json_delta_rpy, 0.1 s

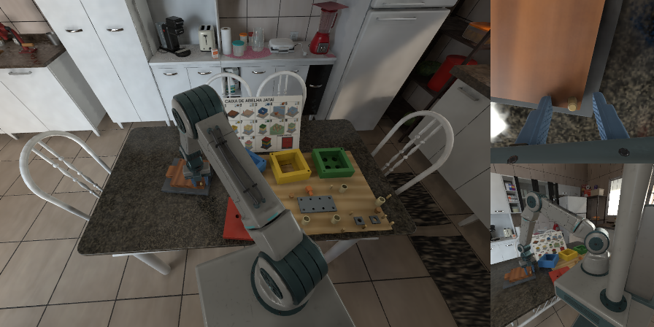R 560 154 56, 0 0 -100, -15 -99 0, 44. Base. Camera -4 125 838, 60 -21 -77, -33 -95 0

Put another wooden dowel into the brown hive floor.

{"arm": {"position": {"x": -0.1, "y": 0.1, "z": 6.8}}}
